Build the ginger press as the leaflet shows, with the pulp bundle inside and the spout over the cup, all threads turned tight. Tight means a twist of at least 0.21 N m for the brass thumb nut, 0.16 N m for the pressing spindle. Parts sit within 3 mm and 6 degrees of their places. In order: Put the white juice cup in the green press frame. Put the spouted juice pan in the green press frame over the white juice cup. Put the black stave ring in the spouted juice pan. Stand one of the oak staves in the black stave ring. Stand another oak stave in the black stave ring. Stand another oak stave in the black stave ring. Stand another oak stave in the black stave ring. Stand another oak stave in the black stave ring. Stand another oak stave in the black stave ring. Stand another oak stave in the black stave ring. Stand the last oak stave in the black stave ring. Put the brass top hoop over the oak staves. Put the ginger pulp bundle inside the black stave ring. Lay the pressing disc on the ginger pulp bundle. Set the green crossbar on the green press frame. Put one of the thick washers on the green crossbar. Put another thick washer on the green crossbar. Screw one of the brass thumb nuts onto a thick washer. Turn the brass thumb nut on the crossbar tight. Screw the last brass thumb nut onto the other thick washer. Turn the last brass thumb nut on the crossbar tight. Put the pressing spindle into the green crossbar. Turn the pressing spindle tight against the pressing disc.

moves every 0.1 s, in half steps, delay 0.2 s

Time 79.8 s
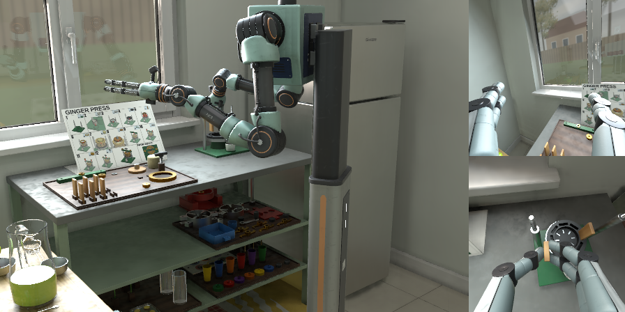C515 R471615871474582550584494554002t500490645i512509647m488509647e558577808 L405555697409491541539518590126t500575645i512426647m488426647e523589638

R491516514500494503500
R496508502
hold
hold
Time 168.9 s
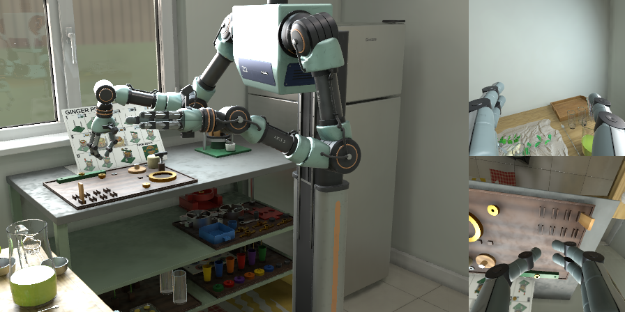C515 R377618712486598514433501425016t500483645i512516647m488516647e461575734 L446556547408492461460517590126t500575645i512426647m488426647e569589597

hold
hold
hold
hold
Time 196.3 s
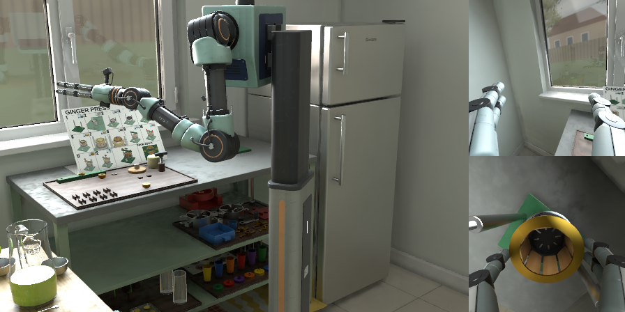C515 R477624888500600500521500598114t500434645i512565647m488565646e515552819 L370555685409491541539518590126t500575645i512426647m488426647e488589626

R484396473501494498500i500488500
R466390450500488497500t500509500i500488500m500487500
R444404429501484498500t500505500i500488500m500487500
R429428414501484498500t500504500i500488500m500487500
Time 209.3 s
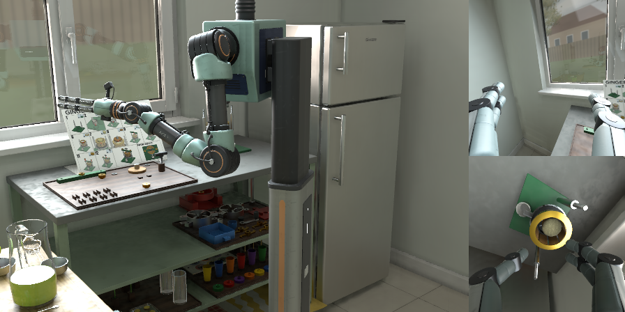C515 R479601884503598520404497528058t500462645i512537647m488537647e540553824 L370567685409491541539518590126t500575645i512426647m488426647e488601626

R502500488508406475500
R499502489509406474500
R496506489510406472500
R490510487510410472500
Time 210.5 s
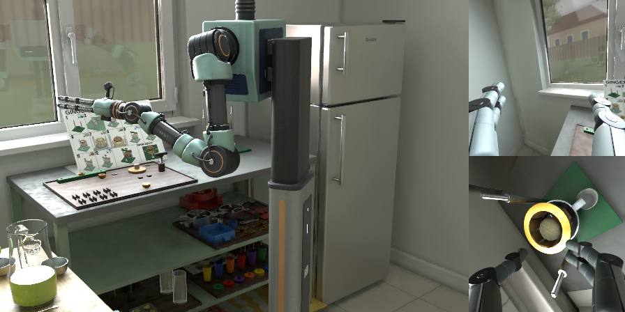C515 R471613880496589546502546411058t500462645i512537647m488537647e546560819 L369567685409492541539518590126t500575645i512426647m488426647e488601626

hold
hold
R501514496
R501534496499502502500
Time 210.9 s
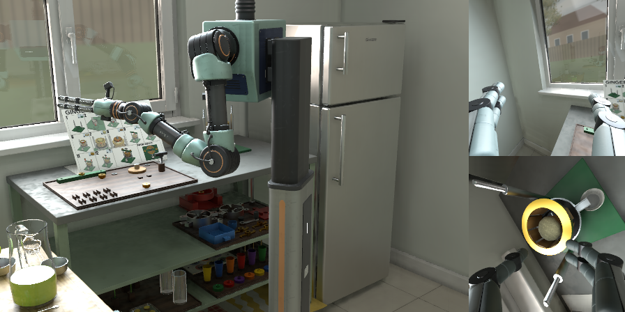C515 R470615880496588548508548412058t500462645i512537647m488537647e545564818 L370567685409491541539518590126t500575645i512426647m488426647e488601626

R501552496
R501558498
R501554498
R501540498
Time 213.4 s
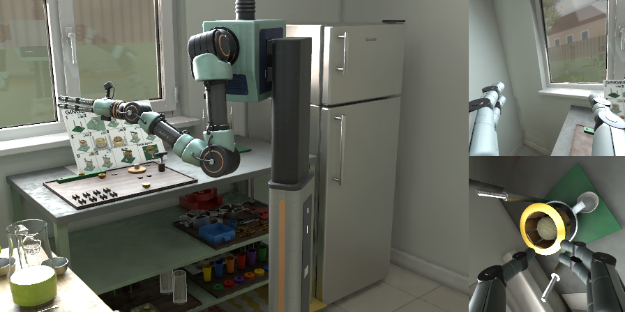C515 R472612877497588547505547412036t500474646i512530647m488525647e547561819 L370567685409491541539518590126t500575645i512426647m488426647e488601626

R460478408489514504500i500496500
R439500399486512504500i500499500
R423520399483506504500t500507498i500495499m500495499
R412530402482502506500t500501500i500497500m500499500
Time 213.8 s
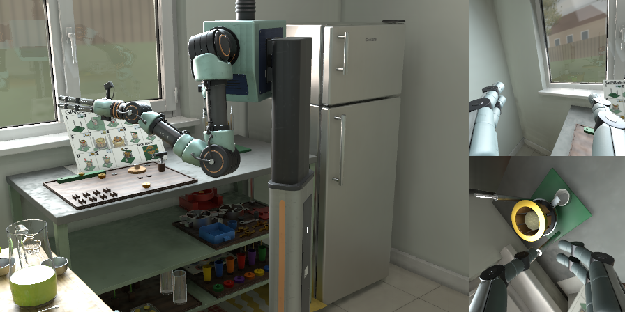C515 R466605862499591541496541409030t500477645i512526647m488522647e544562819 L370567685409491541539518590126t500575645i512426647m488426647e488601626

R410536411483500504500t500504499i500497499m500497499
R407540411482500503500t500497501i500499500m500502500
R406542410483498501500
R405540412484494500500i500500501m500502501
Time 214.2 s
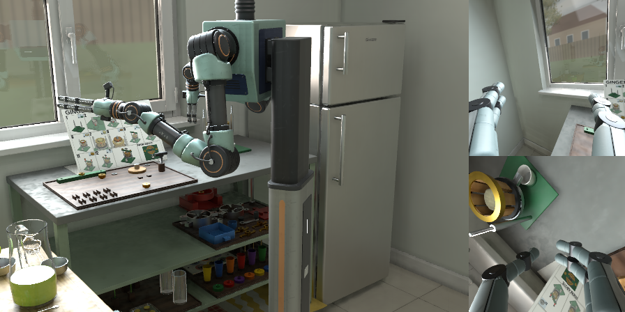C515 R448612843496595530493529405024t500480645i512522646m488520646e524583804 L369567685409492541539518590126t500575645i512426647m488426647e488601627

R408540414484494500500
R405540412483492499500
R407540411484492497500
R407540411487490497500
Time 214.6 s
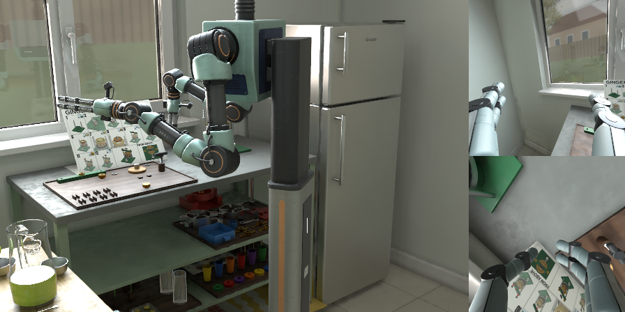C515 R428621825496598518496517402028t500477645i512522647m488522647e502590786 L369567685409492541539518590126t500575645i512426647m488426647e488601627

R410540414487488497500
R409542413487488497500
R415546415488488498500
R424552423491488498500
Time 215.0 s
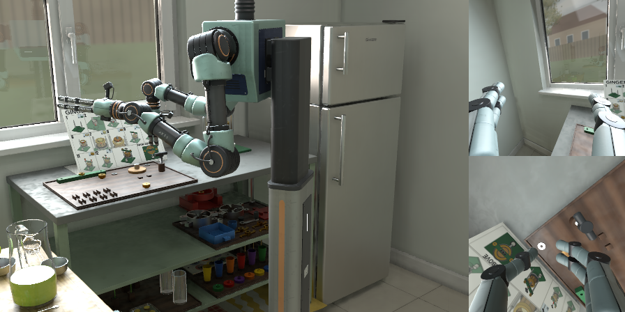C515 R409630806498600507504507400028t500477645i512522647m488522647e484587773 L369567685409492541539518590126t500575645i512426647m488426647e488601626

R447552445493490499500
R467546467494494500500
R489530485
hold
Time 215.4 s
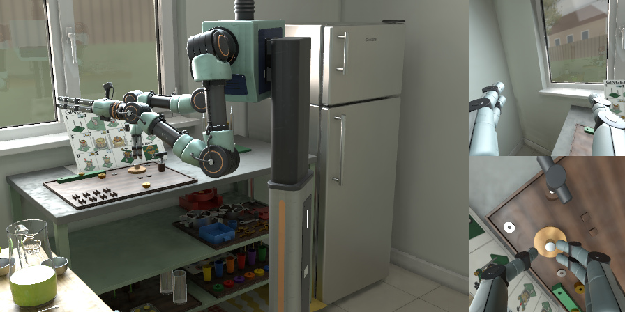C515 R395641792501600501512501401028t500477645i512522647m488522647e471578766 L369567685409492541539518590126t500575645i512426647m488426647e488601626

hold
hold
hold
R502498501
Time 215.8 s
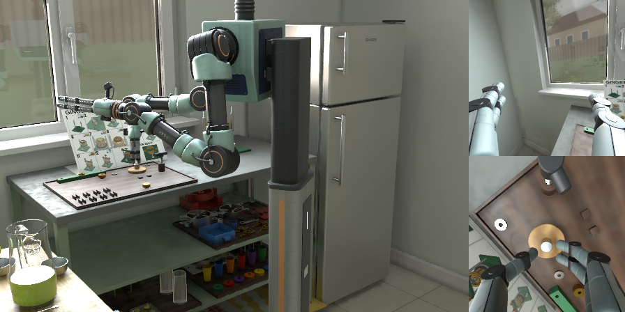C515 R394643791500600500512500401028t500477645i512522647m488522647e469576766 L369567685409491541539518590126t500575645i512426647m488426647e488601626

R502506501
R503520503
R503530503
R503528503
R502520501
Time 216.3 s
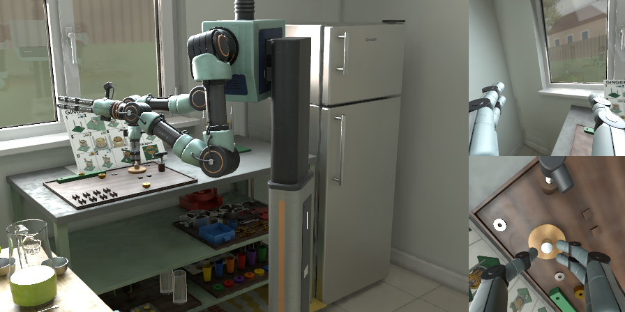C515 R394645792500600500512500401028t500477645i512522647m488522647e469576767 L369567685409492541539518590126t500575645i512426647m488426647e488601626

R503510500
hold
hold
hold
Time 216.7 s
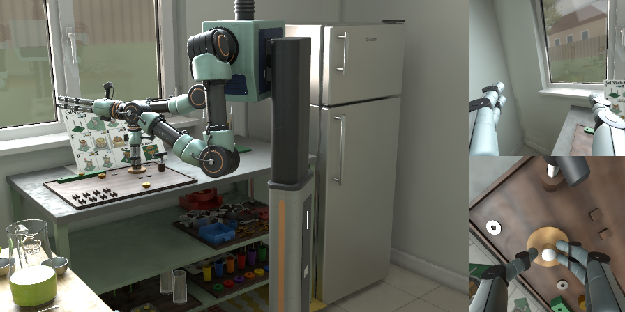C515 R394650792500600500512500401028t500477645i512522647m488522647e468574768 L369567685409492541539518590126t500575645i512426647m488426647e488601626

Rt500504500i500495500m500495500
Rt500505500m500494500
Rt500505500i500495500
Rt500505500i500494500m500494500
Rt500505500i500495500m500494500
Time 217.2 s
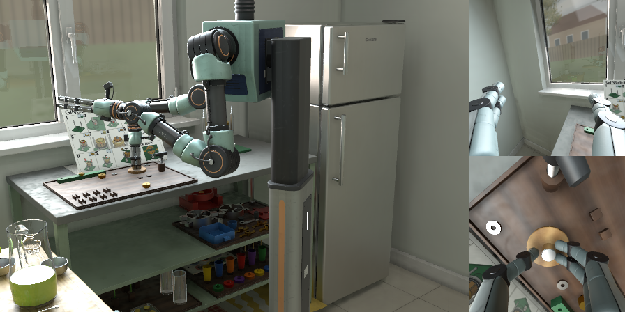C515 R394650792500600500512500401022t500480645i512519647m488519647e468574768 L369567685409492541539518590126t500575645i512426647m488426647e488601626

Rt500505500i500494500m500499500
Rt500505498i500496498m500496498
R503500500t500513494i500490495m500489495
Rt500521489i500484492m500482492
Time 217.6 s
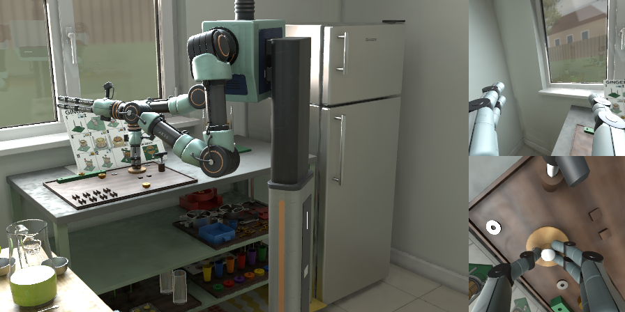C515 R394650792500600500512500401014t500484646i512515648m488516648e468574768 L369567685409491541539518590126t500575645i512426647m488426647e488601626

Rt500522488i500482492m500482492
hold
hold
Rt500521490m500482493
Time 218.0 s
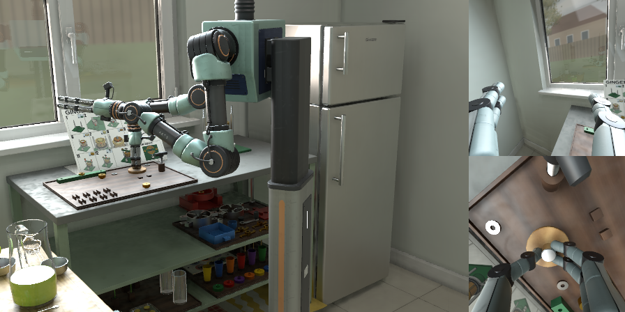C515 R394650792500600500512500401011t500486645i512514646m488514646e468574768 L369567685409492541539518590126t500575645i512426647m488426647e488601626

hold
R504498501
hold
hold
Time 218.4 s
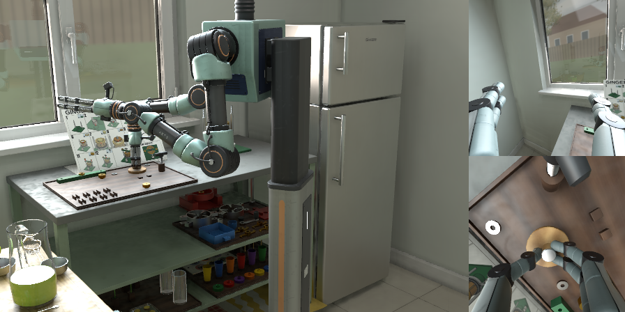C515 R394650792500600500512500401011t500486645i512514646m488514646e468574768 L369567685409491541539518590126t500575645i512426647m488426647e488601626

hold
R503486500
R504470501
R511448509500502500500
R523432522500504500500
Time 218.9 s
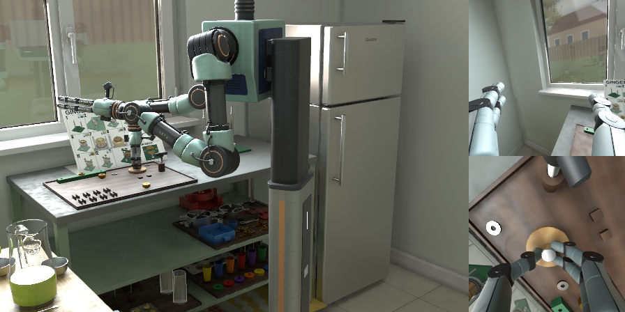C515 R394650792500600500512500401011t500486645i512514646m488514646e468575768 L369567685409492541539518590126t500575645i512426647m488426647e488601626

R545426546497508500500
R567434567496512502500
R587446584496514502500
R596456591497516500500
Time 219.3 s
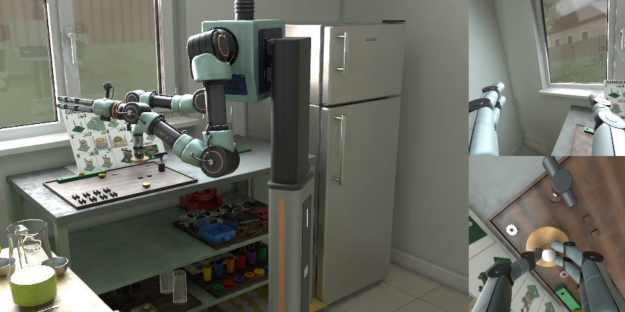C515 R397639795500600500510500401011t500486645i512514646m488514646e473579769 L369567685409491541539518590126t500575645i512426647m488426647e488601626

R600464592497514500500
R601468591497514500500
R602472586497512500500
R605470586498512499500
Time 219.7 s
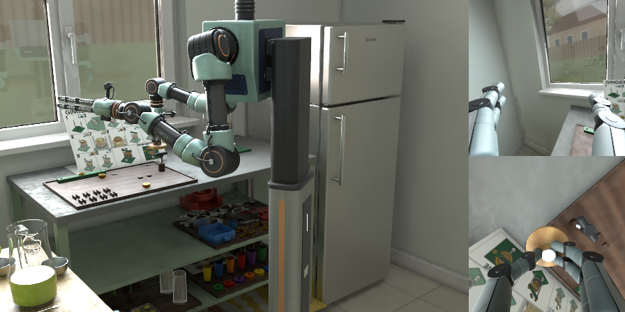C515 R416628815498600497499497400011t500486645i512514646m488513646e488586782 L369567685409491541539518590126t500575645i512426647m488426647e488601626

R606470585500512497500
R605468583498512496500
R605468581498514493500
R606464582499514492500
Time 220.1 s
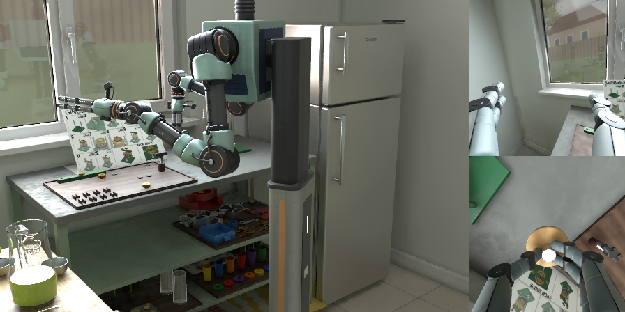C515 R437622833498600497490497401011t500486645i512514646m488513646e507584799 L369567685409491541539518590126t500575645i512426647m488426647e488601626

R602464581501516490500
R599462584501518490500
R594466590499522492500
R583470597502524494500
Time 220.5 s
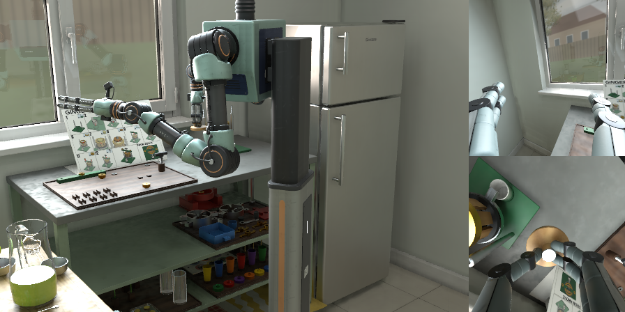C515 R459616850503600496480497402011t500486645i512514646m488513646e525574813 L370567685409491541539518590126t500575645i512426647m488426647e488601626

R566476605504528498500
R543486604507530504500
R519500592508526506500
R504510579506522508500
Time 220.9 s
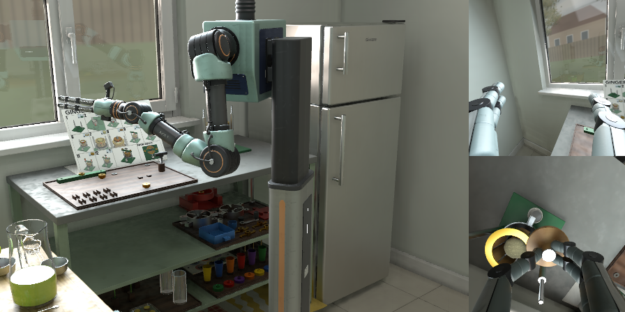C515 R476610870506600496463498407011t500486645i512514646m488513646e533561821 L370566685409491541539518590126t500575645i512426647m488426647e488601626

R497522553505516507500
R495526530505510504500
R498518512504504501500
hold
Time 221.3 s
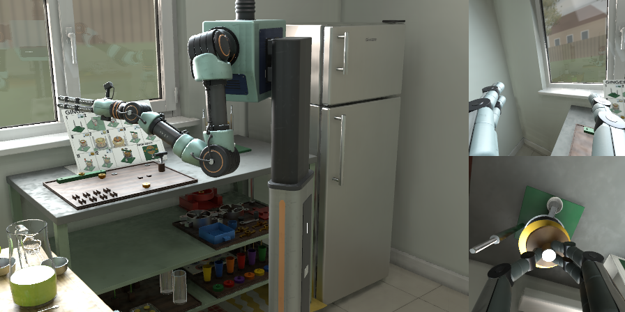C515 R478612887500600498449499414011t500486645i512514646m488513646e524558823 L369567685409492541539518590126t500575645i512426647m488426647e488601626

hold
hold
hold
hold
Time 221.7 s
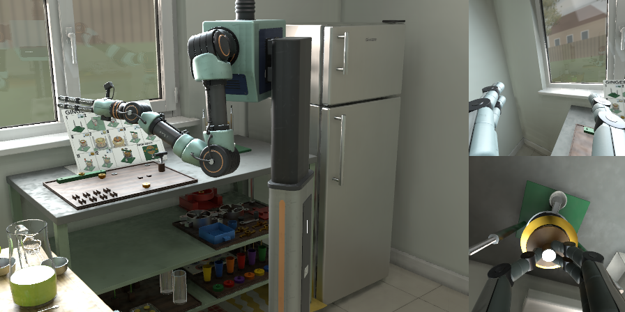C515 R478615889500600500447500415011t500486645i512514646m488513646e522559823 L370567685409491541539518590126t500575645i512426647m488426647e488601626

R498496496
R497496495
hold
hold
hold
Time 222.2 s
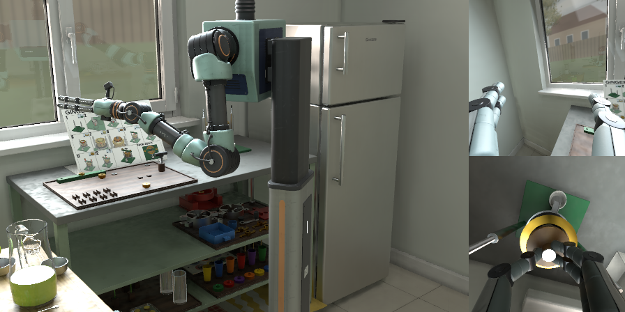C515 R477615889500600500447500415011t500486645i512514646m488513646e522559823 L369567685409492541539518590126t500575645i512426647m488426647e488601626

R503498497502500501500
R503502497500500503500
R503506497500500503500
R503508497
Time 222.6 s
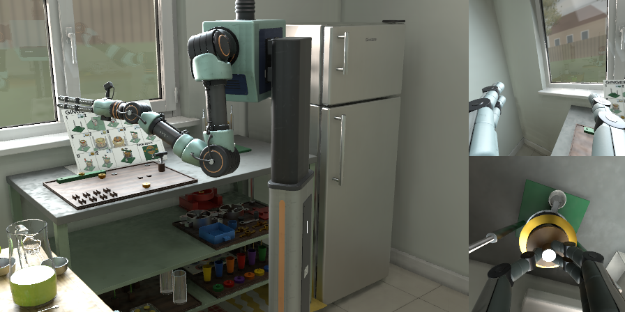C515 R477615889500600500447500415011t500486645i512514646m488513646e522559823 L369567685409492541539518590126t500575645i512426647m488426647e488601626

R503510497
R503510497
R503508497
R501508496
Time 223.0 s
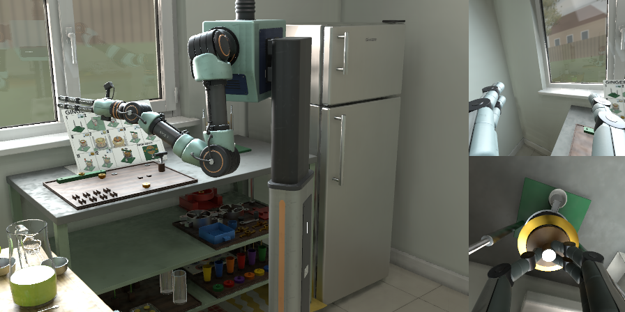C515 R477618889499600500447499415011t500486645i512514646m488513646e523560822 L370567685409492541539518590126t500575645i512426647m488426647e488601626

R500508497
R500508497
R501508496
R501508496
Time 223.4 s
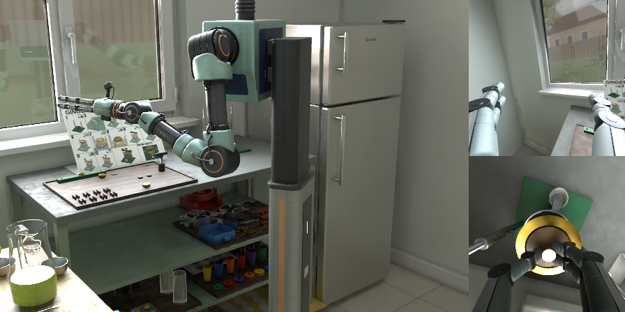C515 R477620889499600500447499415011t500486645i512514646m488513646e522560822 L370567685409491541539518590126t500575645i512426647m488426647e488601626

R503506497
hold
hold
hold
